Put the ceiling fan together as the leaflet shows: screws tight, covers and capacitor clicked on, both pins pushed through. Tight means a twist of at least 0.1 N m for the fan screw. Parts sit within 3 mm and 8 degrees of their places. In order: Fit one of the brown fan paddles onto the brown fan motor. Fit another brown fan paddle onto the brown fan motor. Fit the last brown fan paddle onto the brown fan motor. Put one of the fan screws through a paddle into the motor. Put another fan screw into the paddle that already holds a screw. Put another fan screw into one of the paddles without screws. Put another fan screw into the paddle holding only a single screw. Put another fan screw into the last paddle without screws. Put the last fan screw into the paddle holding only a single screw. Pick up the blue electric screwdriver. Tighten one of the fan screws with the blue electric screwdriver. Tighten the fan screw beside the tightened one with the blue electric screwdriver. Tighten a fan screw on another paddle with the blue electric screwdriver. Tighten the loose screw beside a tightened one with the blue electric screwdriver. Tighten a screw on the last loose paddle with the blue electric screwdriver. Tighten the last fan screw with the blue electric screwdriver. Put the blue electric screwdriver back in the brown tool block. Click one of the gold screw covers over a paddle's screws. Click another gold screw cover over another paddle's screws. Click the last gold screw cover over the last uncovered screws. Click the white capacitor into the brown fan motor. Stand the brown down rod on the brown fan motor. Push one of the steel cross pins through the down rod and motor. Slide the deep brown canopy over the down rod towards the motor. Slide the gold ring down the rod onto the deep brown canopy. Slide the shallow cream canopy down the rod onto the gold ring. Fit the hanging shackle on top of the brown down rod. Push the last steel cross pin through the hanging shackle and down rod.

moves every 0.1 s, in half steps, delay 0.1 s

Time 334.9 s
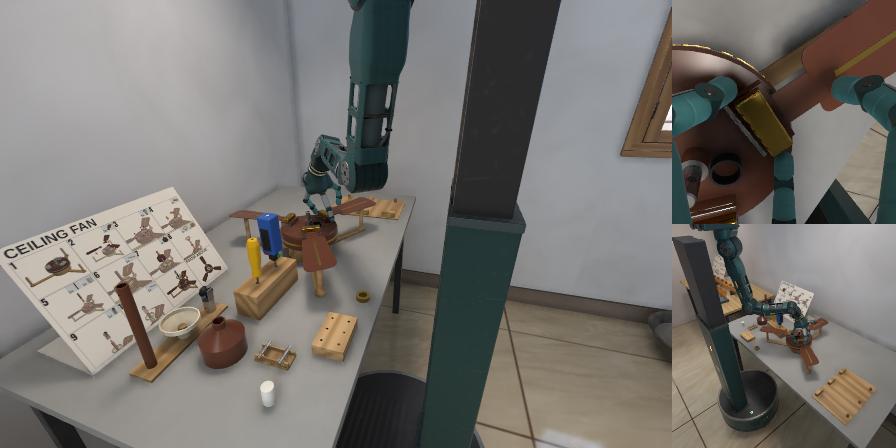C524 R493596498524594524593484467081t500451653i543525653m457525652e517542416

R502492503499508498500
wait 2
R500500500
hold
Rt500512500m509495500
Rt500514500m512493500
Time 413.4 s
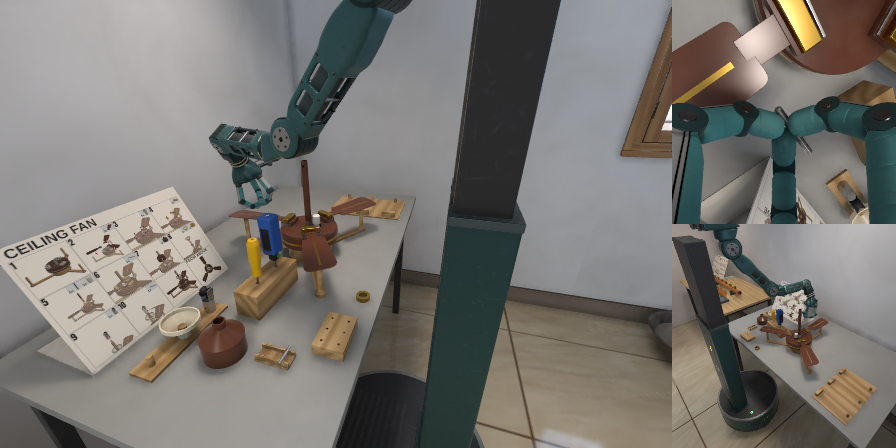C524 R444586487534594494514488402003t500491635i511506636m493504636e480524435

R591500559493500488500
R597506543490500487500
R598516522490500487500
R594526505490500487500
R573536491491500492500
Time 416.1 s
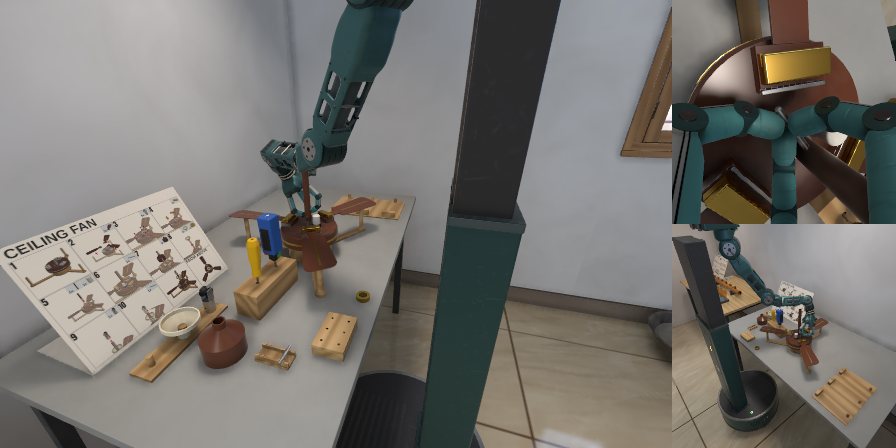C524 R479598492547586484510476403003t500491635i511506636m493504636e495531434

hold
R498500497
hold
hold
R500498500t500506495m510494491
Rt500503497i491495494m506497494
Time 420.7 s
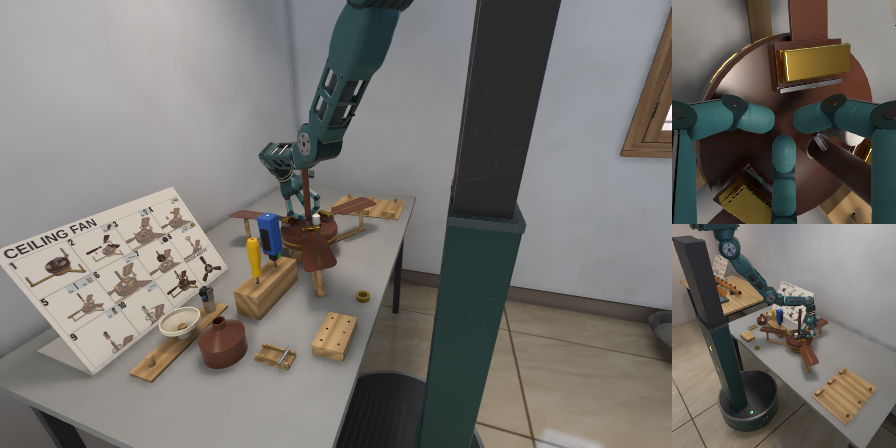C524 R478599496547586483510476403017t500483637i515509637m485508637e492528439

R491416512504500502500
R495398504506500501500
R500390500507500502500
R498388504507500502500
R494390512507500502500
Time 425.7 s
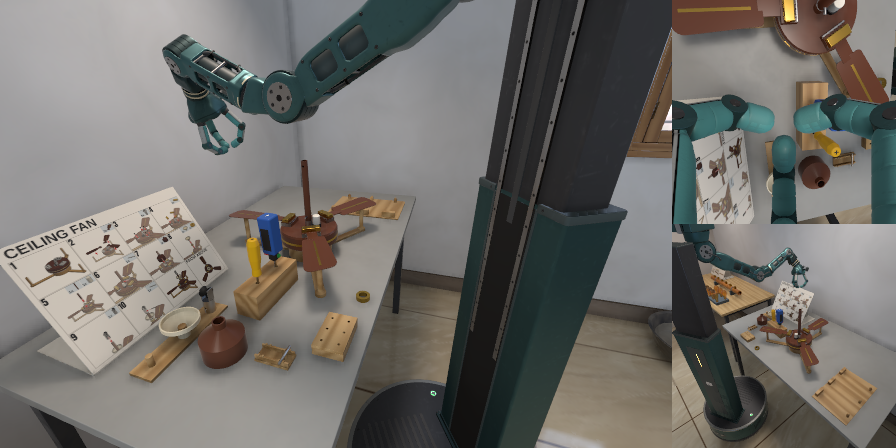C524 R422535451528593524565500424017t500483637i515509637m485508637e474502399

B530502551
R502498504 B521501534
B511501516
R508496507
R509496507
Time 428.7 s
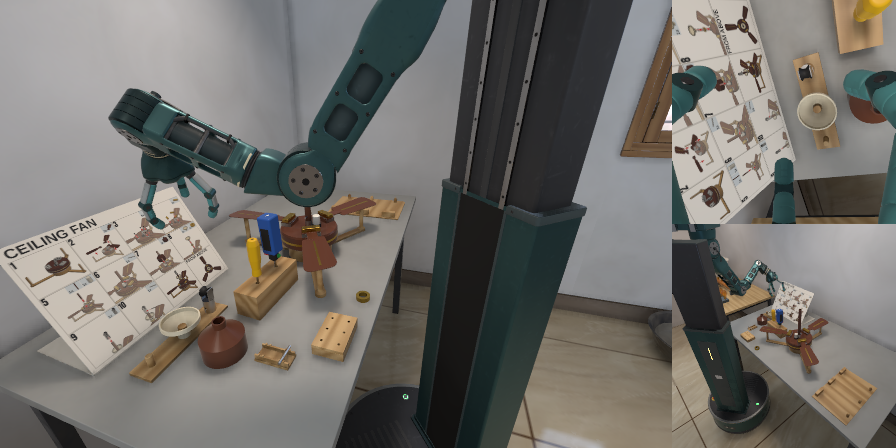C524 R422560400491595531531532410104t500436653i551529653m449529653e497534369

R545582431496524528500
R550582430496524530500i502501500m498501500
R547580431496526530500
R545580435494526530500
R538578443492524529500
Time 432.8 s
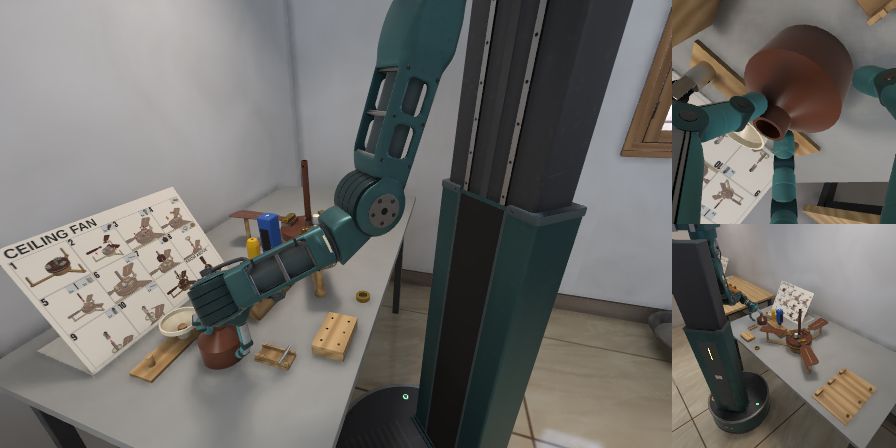C524 R441610372460586532478525406058t500475653i556532652m481511656e515540362

Rt500502499m509495498
Rt500504498
Rt500506497
Rt500508497
hold
R500494500
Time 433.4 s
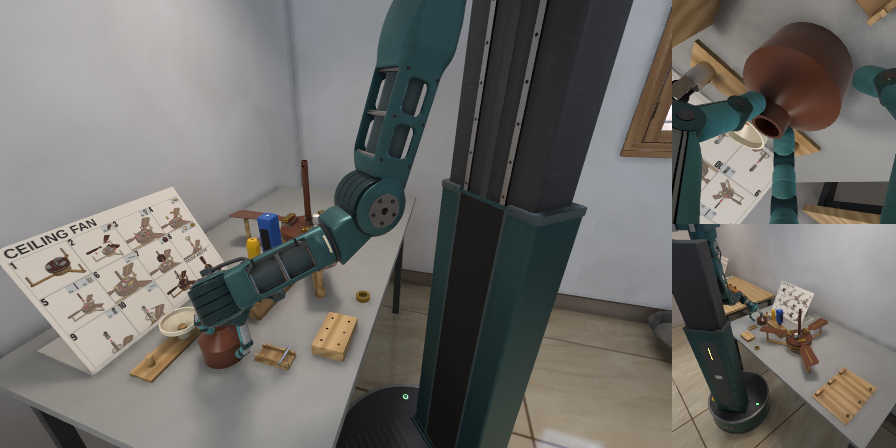C524 R441610372460586532478525406057t500475652i556532652m482510656e515540362

R500482500
R498472500
R498468500
R500474500
hold
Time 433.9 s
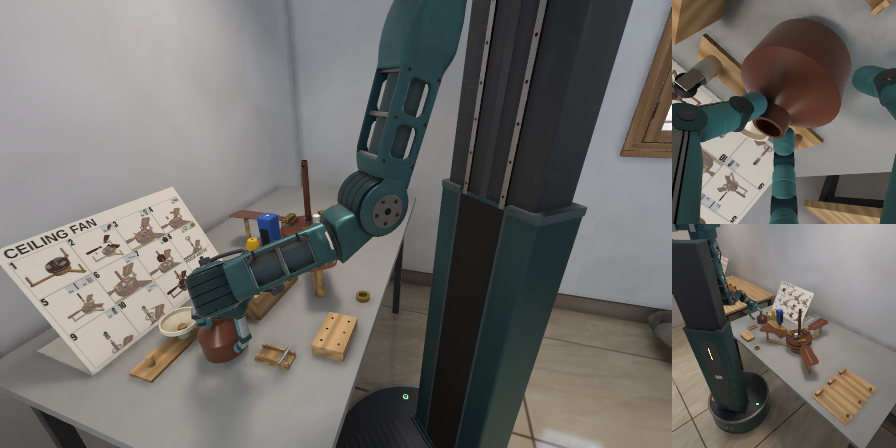C524 R441605372461586532478525406057t500476652i556532652m482511657e517541363

R500496500
hold
hold
R500480502
R500456502
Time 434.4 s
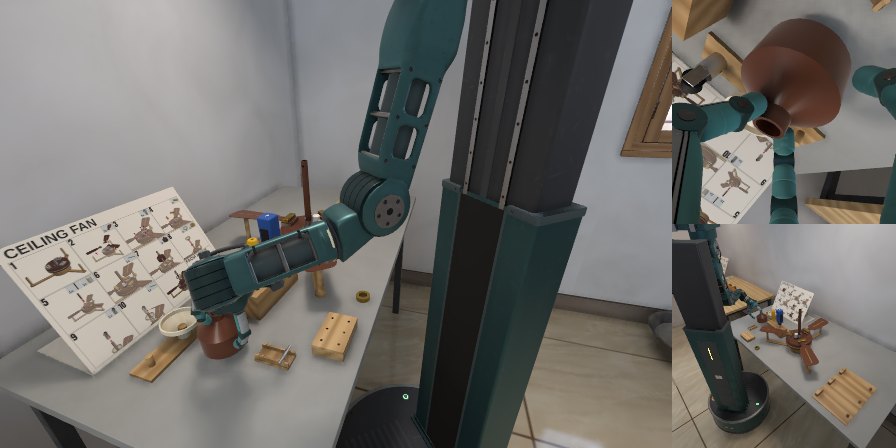C524 R441604372461586532478525406057t500476652i556533652m482511657e518541363

R502426504
R501406508
R504392520
R510390533
R518396548500500502500
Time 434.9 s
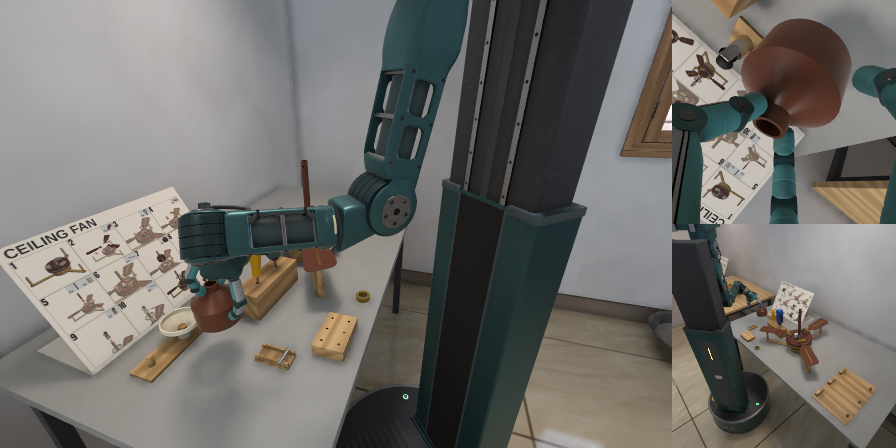C524 R441581375460586532478525406057t500476652i556533652m482511657e521542366

R524402560
R527414572
R528422582
R530432586
R531438589500500502500
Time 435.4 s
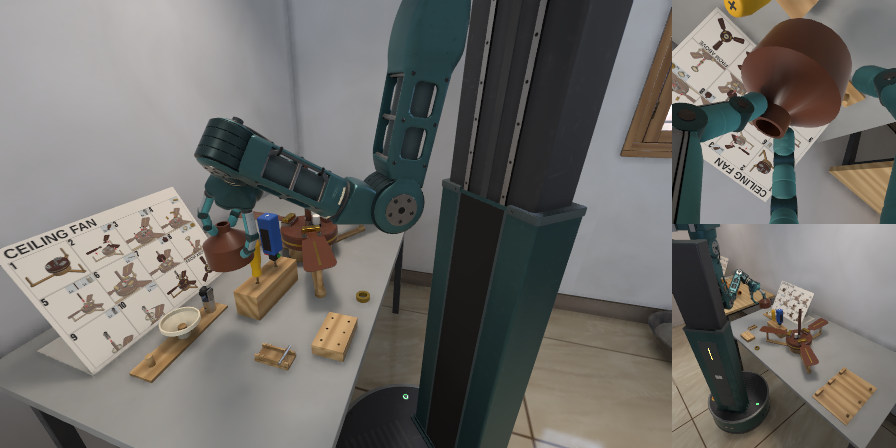C524 R448558392460586531478524405057t500476652i556533652m482511657e525542370

R535442587
R537444587
R535446591
R531446595500502502500
R535446599
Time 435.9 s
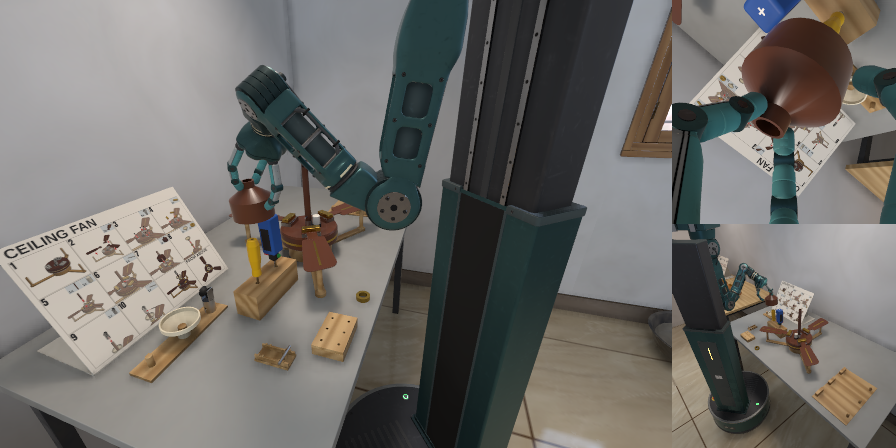C524 R457543416459586530479523405057t500476652i556533652m482511657e524542374

R539446599
R539448599
R535448597
R535450597500500502500
R537452599
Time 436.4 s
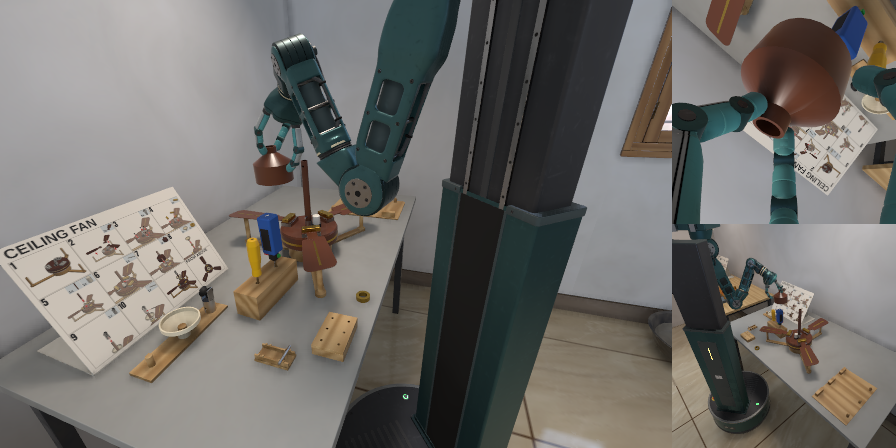C524 R466529442458586530478522405057t500476652i556533652m482511657e514539389

R536456605
R534460607
R536468607500502502500
R536476603
R531506589
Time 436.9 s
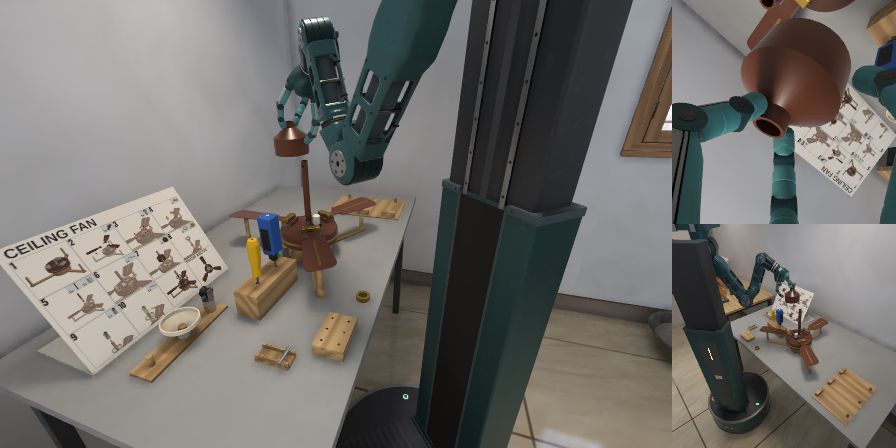C524 R475519469457586528478520405057t500476652i556533652m482511657e513531410

R521534570500500502500
R511546539
R505540514
R502526500
hold
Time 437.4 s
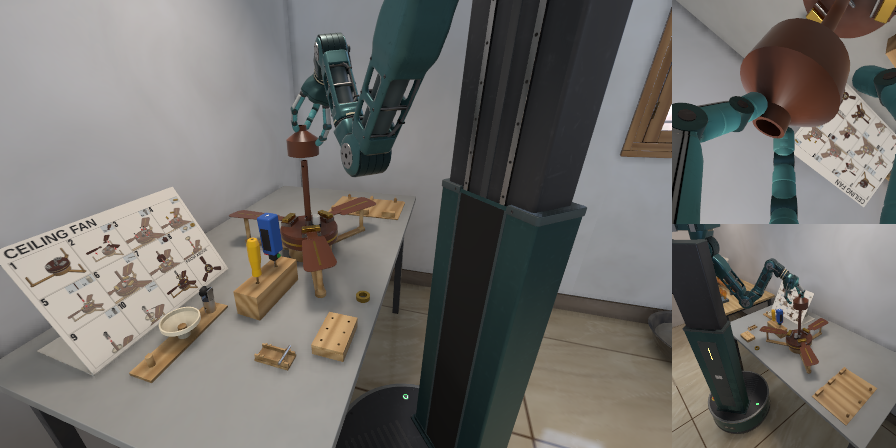C524 R480527482456586528478520404057t500476652i556533652m482511657e518532410

hold
hold
R498524498500500502500
R498546498498500504500
R498560498
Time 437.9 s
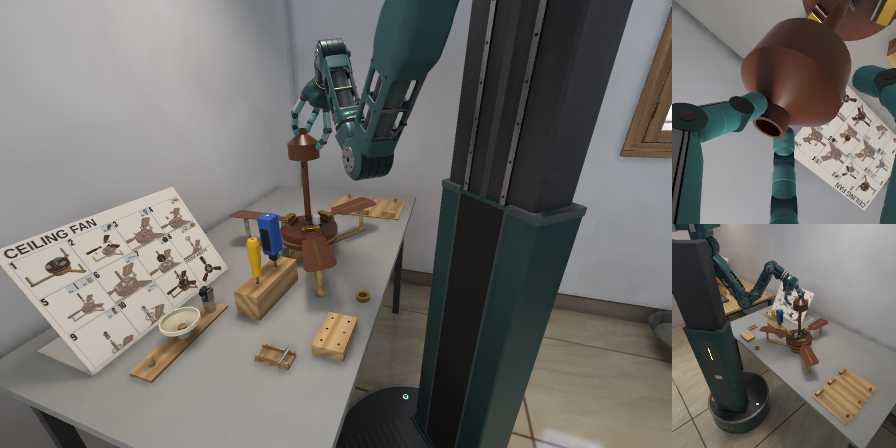C524 R479531482456585528477519405057t500476652i556533652m482511657e520534407

R500560498
R500554498
R500542498
R500532500
R502526498
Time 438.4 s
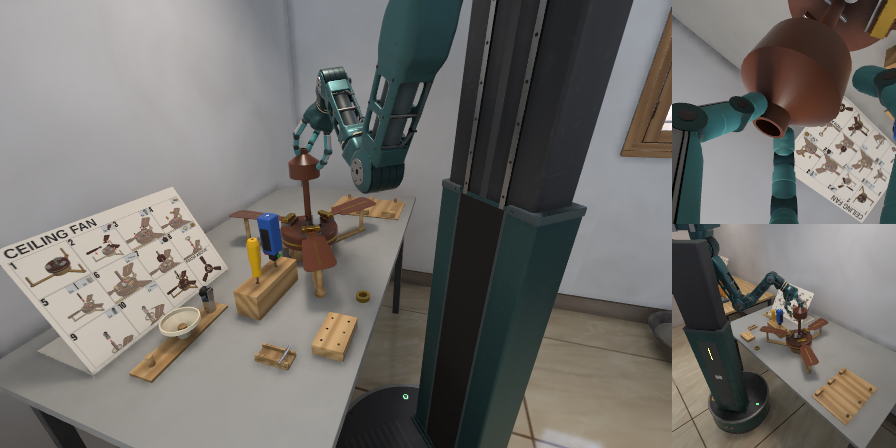C524 R479544481455585527477519404057t500476652i556533652m482511657e523538399

R502520500
R500518498
R500516498
R502516498
R502512500
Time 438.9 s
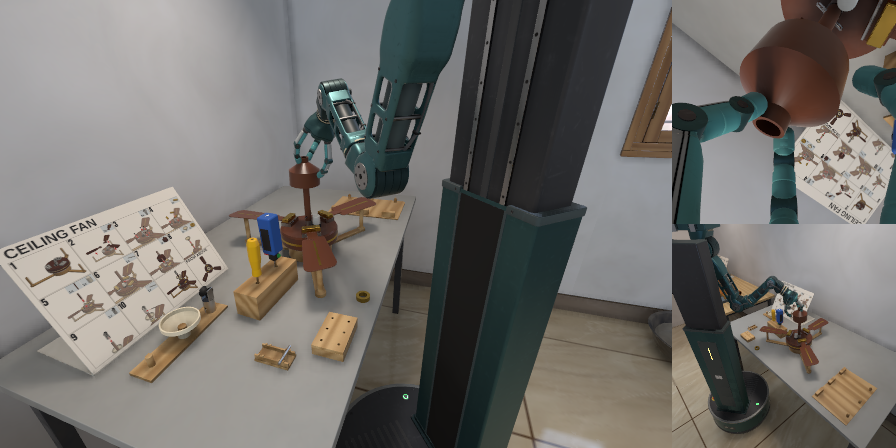C524 R480550481455585527477519404057t500476652i556533652m482511657e524539397

hold
hold
hold
R500528498
R500558496
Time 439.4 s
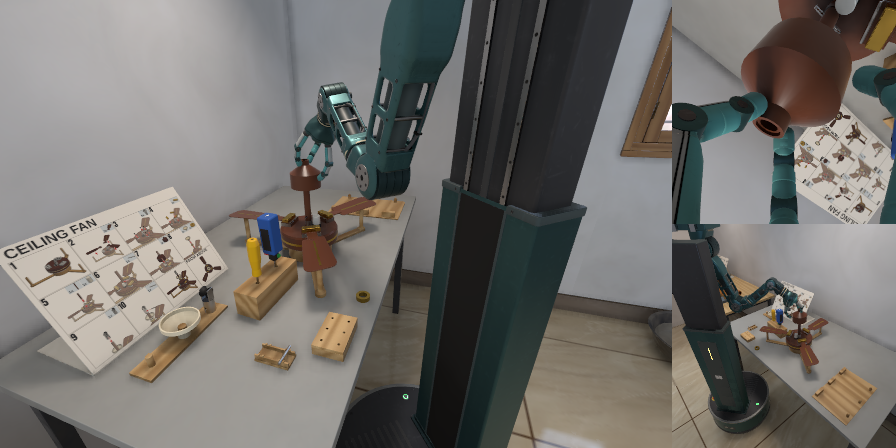C524 R480551481455585528477519404057t500476652i556533652m482511657e525539396

R502576496498500500500
R502578498
R502574500500500498500
R500566500
R498550502
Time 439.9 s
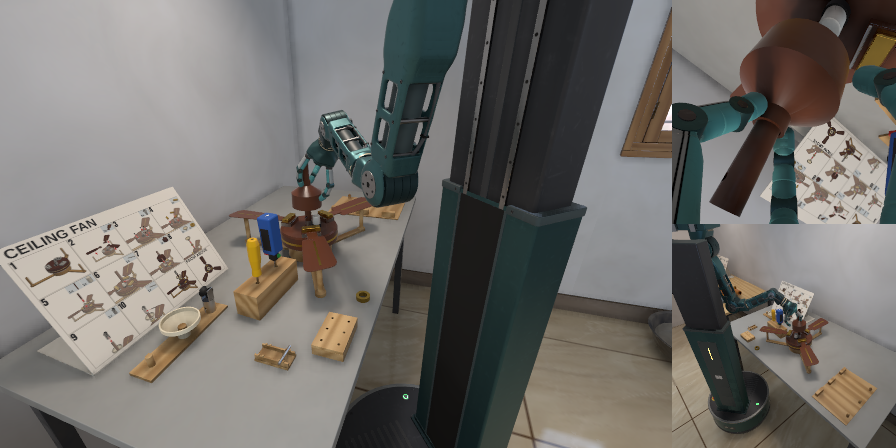C524 R480570481455586526478518404057t500476652i556533652m482511657e528541390

R500542500
R502536500
R502534502
R502530502
R502526502
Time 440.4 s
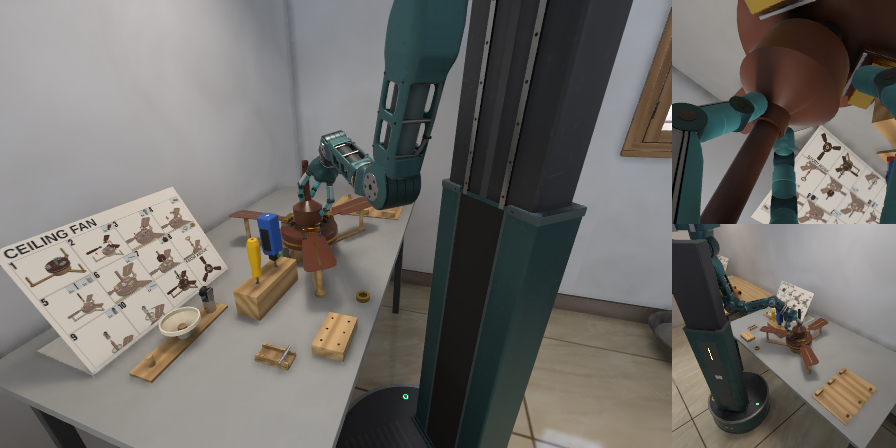C524 R480581481455585527478518404057t500476652i556533652m482511657e528541389

R500522502
R500516502
hold
hold
R500500498
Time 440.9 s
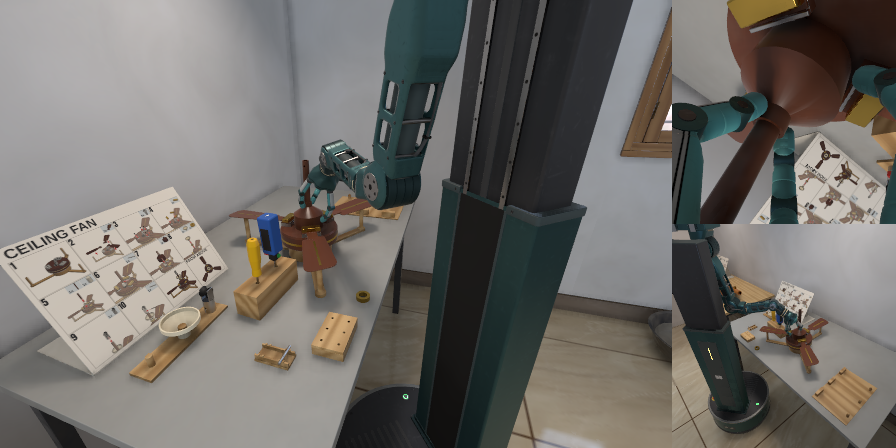C524 R480585482456585527478518404057t500476652i556533652m481511657e528541389

hold
hold
hold
Rt500488500m492505500
Rt500490499m494504499
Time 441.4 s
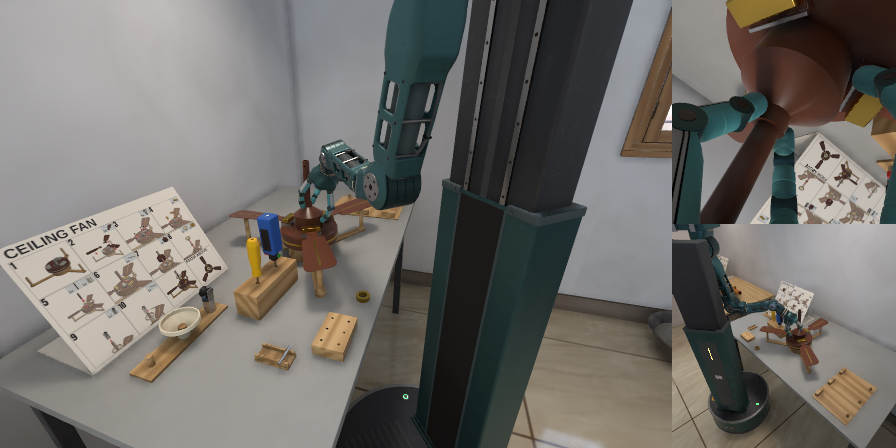C524 R480585481456585527478518404058t500474652i556533652m481511657e528541389

Rt500491498
Rt500490500m494503499
Rt500494501m494503498
Rm494503498
Rt500500501m494503498
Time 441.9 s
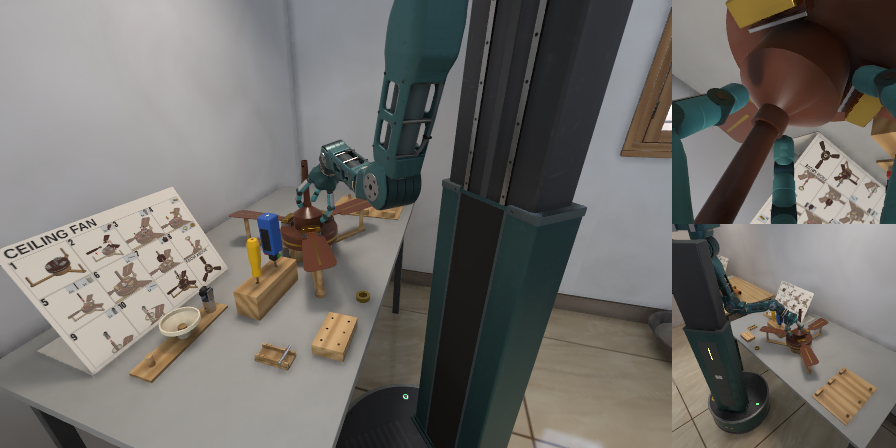C524 R480585481456585527478518404075t500460652i556533652m472516654e528541389

Rm495503498
Rt500501500
hold
hold
R517490485
R534480469
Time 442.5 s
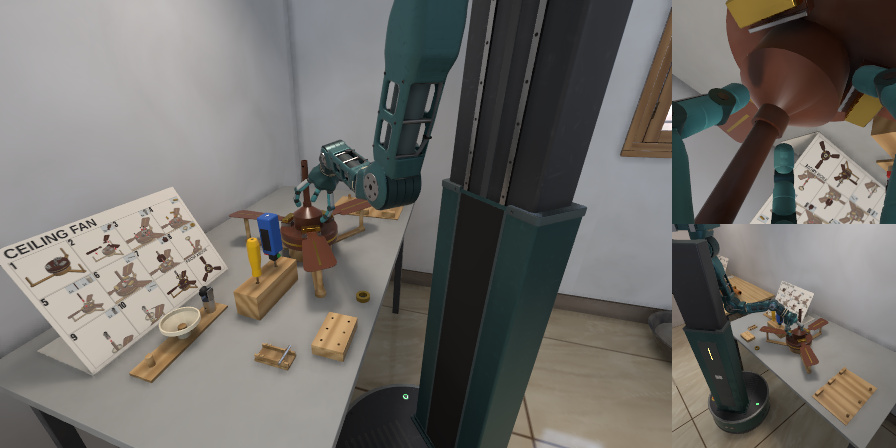C524 R480585481456585527478518404078t500461652i556533652m467519652e529541388

R545462457498502500500
R546452451496504500500
R549464438486518495500
R552488422475534492500
R547510411469542490500
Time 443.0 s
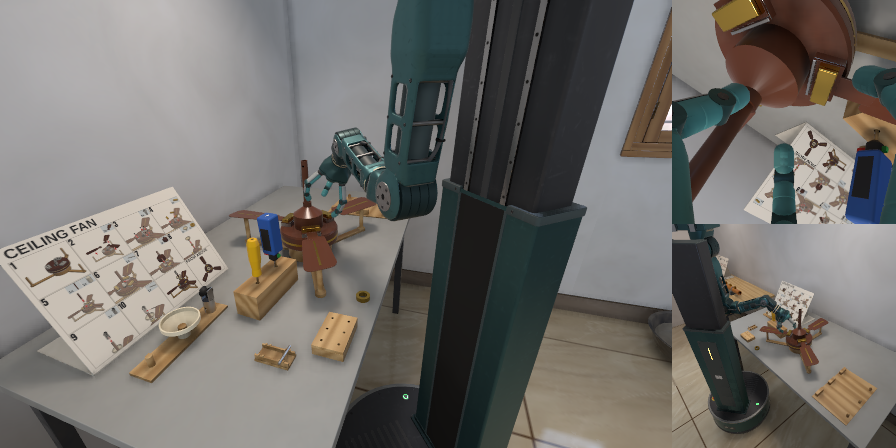C524 R492576468460588525469513406078t500461652i556533652m467519652e534543376

R539528407469542488500
R539538405473540488500
R541542405475540486500
R541544405477540486500
R537546407479540486500
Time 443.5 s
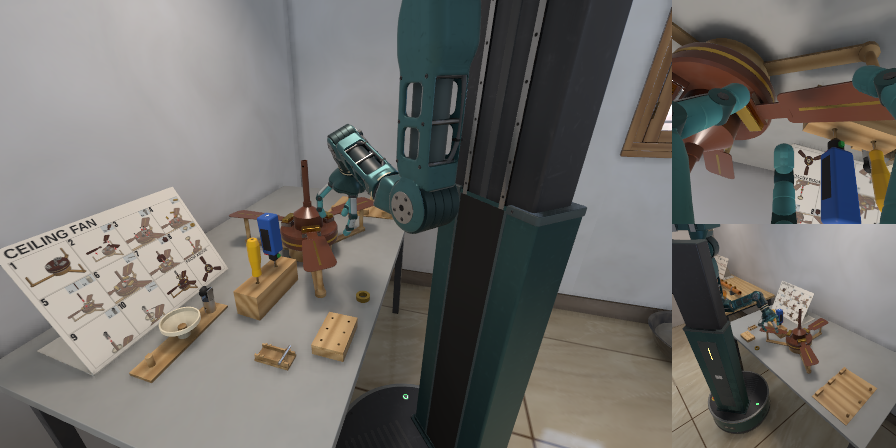C524 R504584443476596515437497422078t500461652i556533652m467519652e540543365

R537548407481540485500
R537550411481540485500
R532558416481542483500
R528566426483542483500
R522572446487532485500
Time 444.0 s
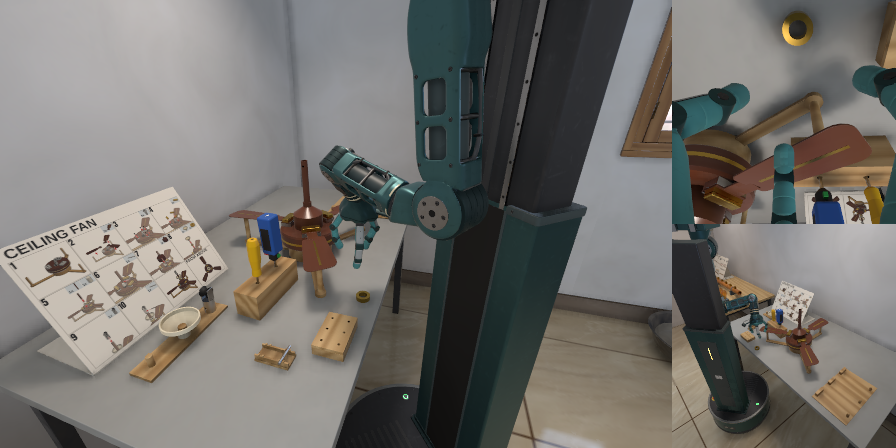C524 R513598420493600505413497451078t500461652i556533652m467519652e547542360

R515572465491522489500
R507558485494512494500
R502538496
hold
R500504502
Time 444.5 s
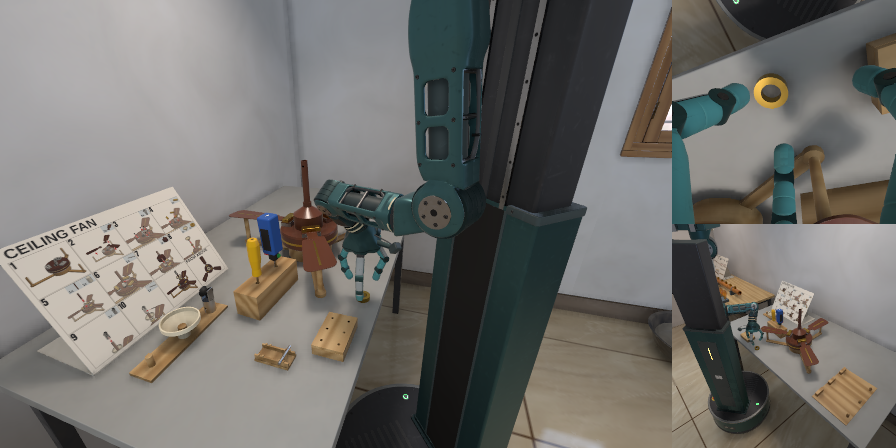C524 R517613413501600500407501465078t500461652i556533652m467519652e546542362

hold
hold
R502526500500502502500
R502550502
R504556502
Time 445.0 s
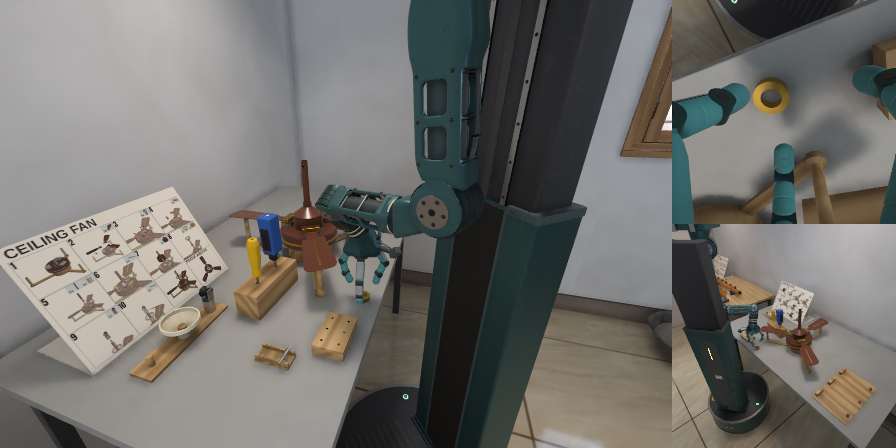C524 R517618414500600500406500465078t500461652i556533652m467519652e545542362

R502546502
R502534498
R500524498
R500512498
hold
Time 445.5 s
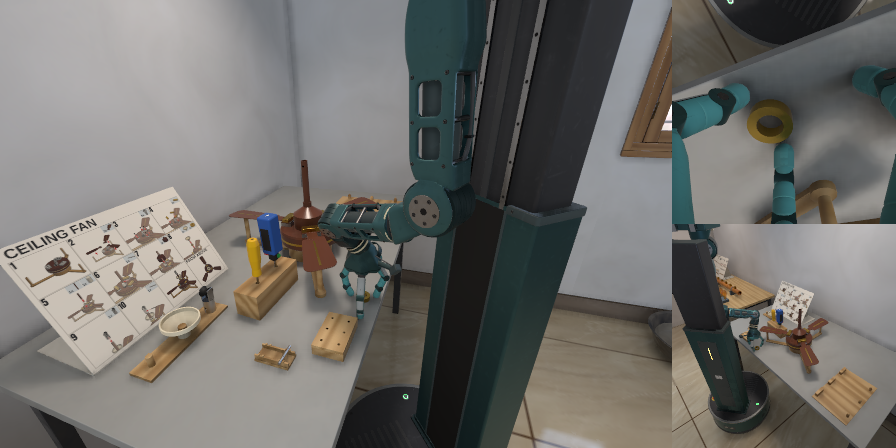C524 R517626414500600500406500465078t500461652i556533652m467519652e543542364

hold
Rt500507501m504497501
Rm503498501
Rt500507500m503498501
Rt500508499
Rt500509499
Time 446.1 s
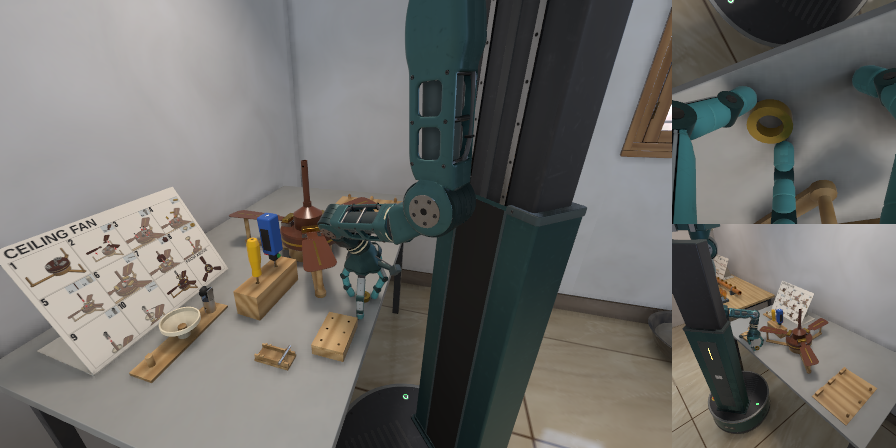C524 R517626414500600500406500465071t500469653i556533652m469518653e543542364

Rt500505499
Rt500501500
Rt500498500
hold
hold
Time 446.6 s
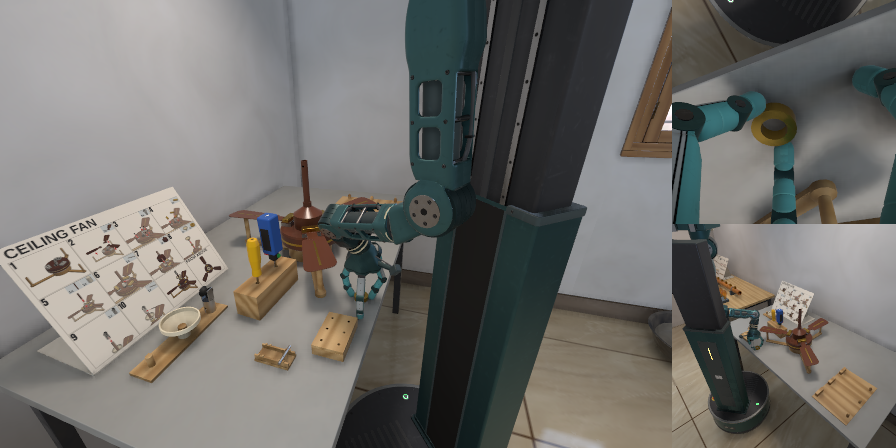C524 R517626414499600500406500465068t500473652i556533652m469518653e543542364

Rt500499500
R500498500
R500486500
R500478502
R500476500
R500482500
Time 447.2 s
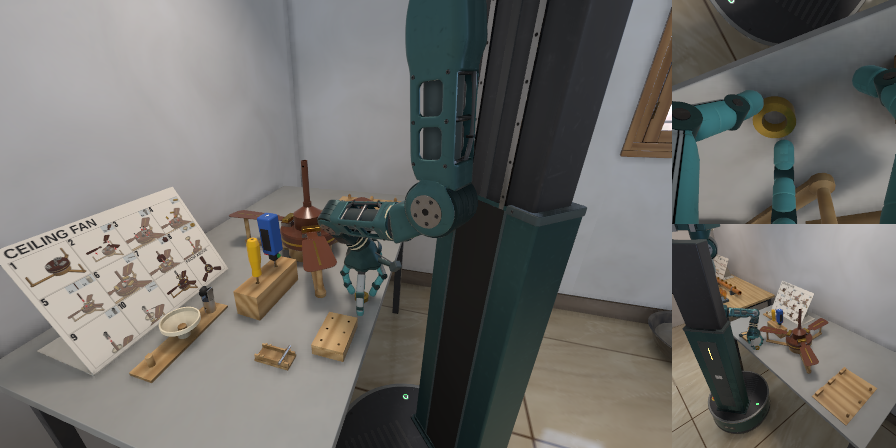C524 R517622414500600500406500465068t500473652i556533652m470517653e544542363

hold
hold
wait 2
Rt500492500m500500499
Rm499501499
Rt500492500
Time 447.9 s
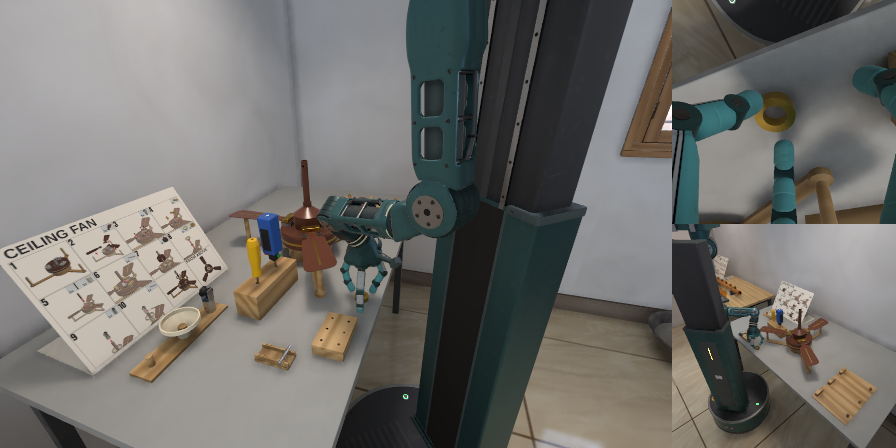C524 R517621414500600500406500465071t500469652i556533652m470517653e544542363

Rm498501500
hold
hold
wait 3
R496512498502500502500
R492522495
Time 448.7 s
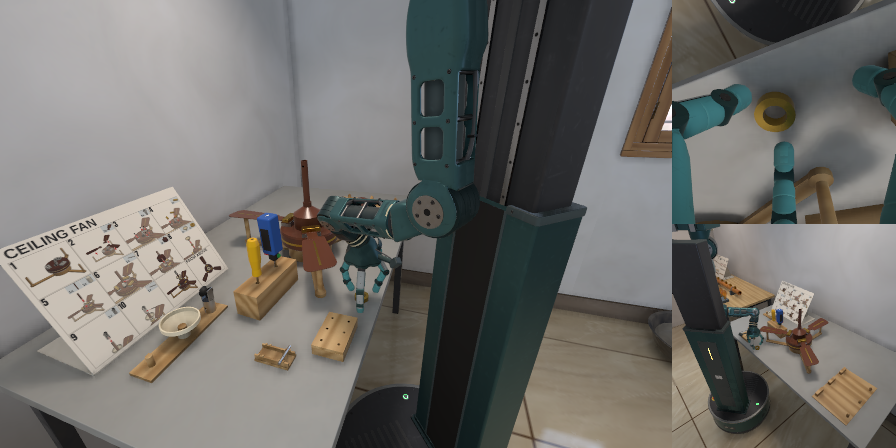C524 R517622414499600500406499465076t500463652i556533652m468518653e544542363

R492522495
R496516498
hold
hold
hold
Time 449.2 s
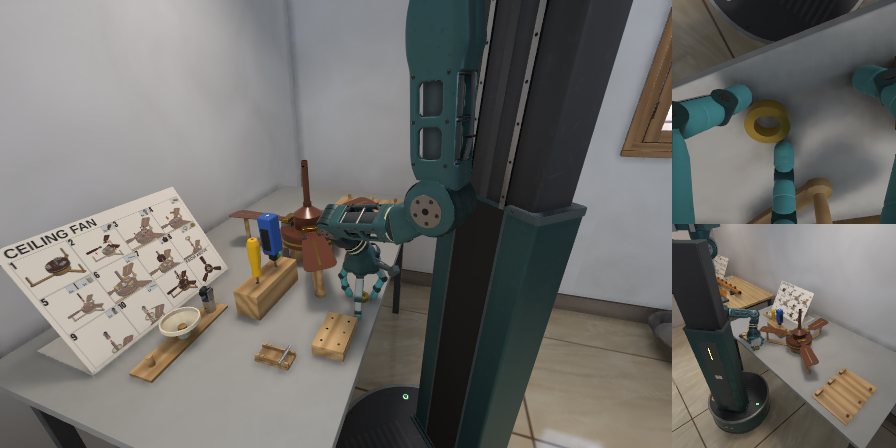C524 R516626413499600501406499465076t500463652i556533652m468518653e544542364

Rt500507500m503498501
hold
Rt500507500m504498501
Rt500505500m505497500
Rt500503500m505497500
Rm506497499
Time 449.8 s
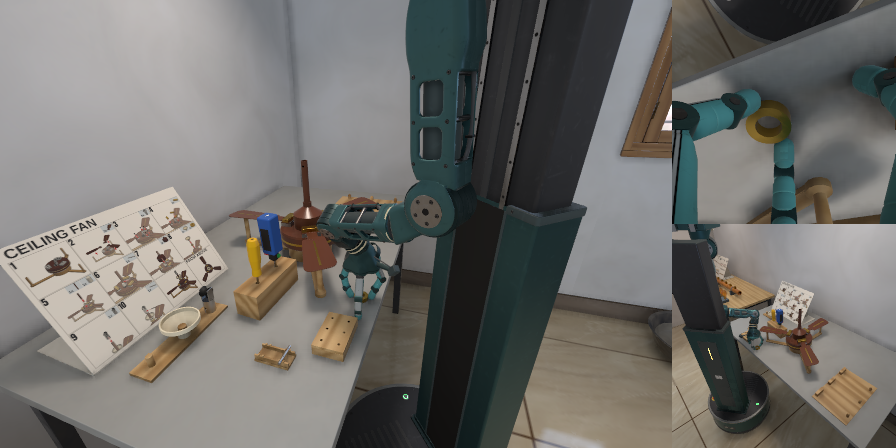C524 R516626413499600501406499465067t500472652i556533652m473516654e544542364

Rt500502500m506497499
Rt500503500m506497499
Rt500505499
Rt500506499
Rt500507498
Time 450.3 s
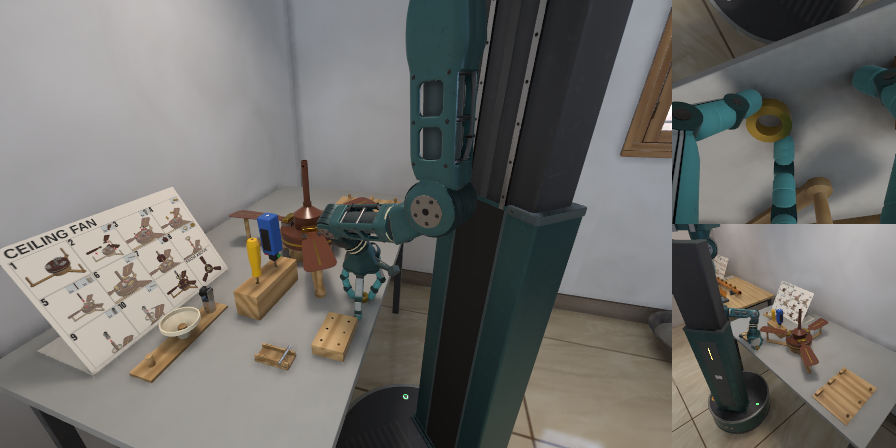C524 R516625413499600501406499465065t500472653i556533652m475515654e544542364

Rt500507497
R500500500
R500490500
R500480500
R500476500
